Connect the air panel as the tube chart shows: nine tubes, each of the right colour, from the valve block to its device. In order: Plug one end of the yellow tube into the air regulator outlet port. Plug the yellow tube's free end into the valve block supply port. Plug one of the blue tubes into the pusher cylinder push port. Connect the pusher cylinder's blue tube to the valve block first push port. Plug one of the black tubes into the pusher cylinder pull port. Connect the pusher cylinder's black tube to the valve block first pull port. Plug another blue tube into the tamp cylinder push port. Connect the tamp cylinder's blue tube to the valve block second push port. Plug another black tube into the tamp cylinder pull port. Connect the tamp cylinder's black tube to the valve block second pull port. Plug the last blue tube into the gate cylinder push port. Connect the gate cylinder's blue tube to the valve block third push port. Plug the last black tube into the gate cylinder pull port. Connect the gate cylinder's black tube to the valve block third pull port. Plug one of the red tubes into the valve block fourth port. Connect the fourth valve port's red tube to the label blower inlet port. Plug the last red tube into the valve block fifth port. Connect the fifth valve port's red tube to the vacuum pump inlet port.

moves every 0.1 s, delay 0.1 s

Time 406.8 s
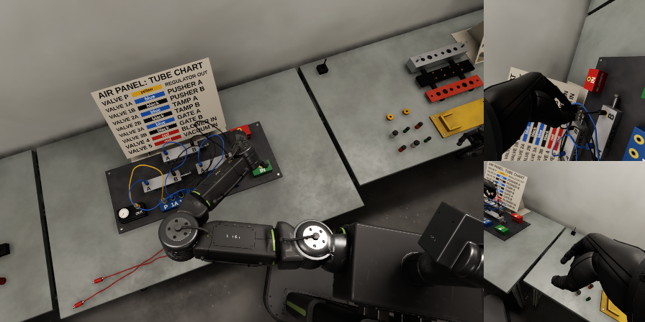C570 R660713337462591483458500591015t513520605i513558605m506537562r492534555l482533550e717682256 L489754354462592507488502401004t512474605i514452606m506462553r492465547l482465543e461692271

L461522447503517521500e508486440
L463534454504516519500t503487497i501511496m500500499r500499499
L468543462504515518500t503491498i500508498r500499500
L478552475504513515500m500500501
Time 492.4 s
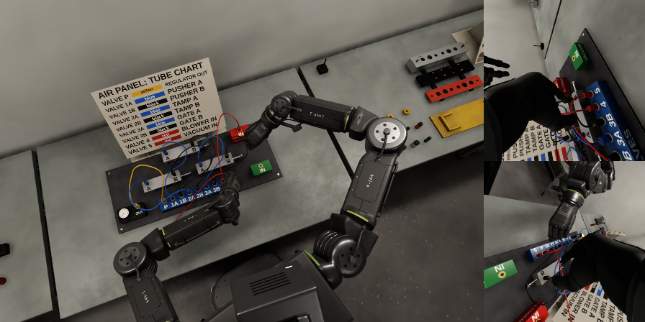C570 R504750353488599512430500429015t512520604i513559606m505537562r492534555l482533550e582684333 L480770326458585533429492430013t513479604i513442605m505464562r492466555l482467551e417724253

R446519453481500482500 L456460469478494474500
R446519453479501480500 L458461470479492474500
R449518455479506481500 L458463471480489473500
R452517457479512483500 L458465472481486473500
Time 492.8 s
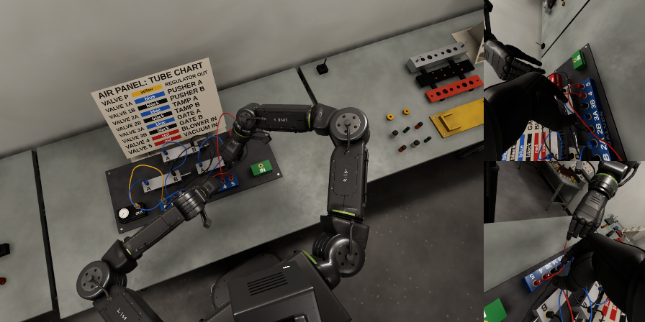C570 R487756338510599489430499429015t512520604i513559606m505537562r492534555l482533550e557685338 L466757315484598509431495427013t513479604i513442605m505464563r492466555l482467551e403716241

R457515460481518485500e450514499 L458466471483484474500
R461515463481522487500 L458466471484483474500
R464514466482525489500 L457465469486482474500
R465514469482527491500 L455464468487481475500
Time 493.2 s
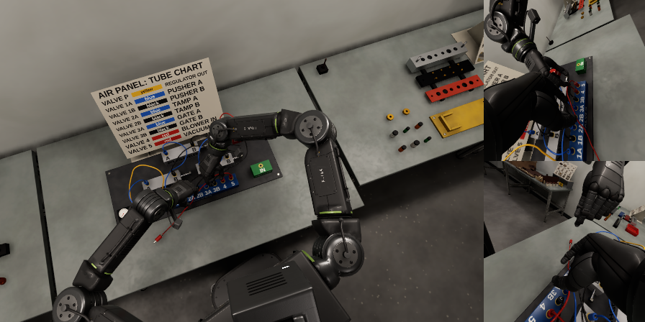C570 R472761324522591464417498445015t512520604i513559606m505537562r492534555l482533550e543690338 L453746306514598489444498417013t513479604i513442605m505464563r492466555l482467551e396713226

R466514471483528493500 L454462465491479480500
R466514472483529495500 L453460464495478486500e488481443
R467514473484530497500 L453459462497478492500e491477441
R467513473485531499500 L453459461499478496500e495473441
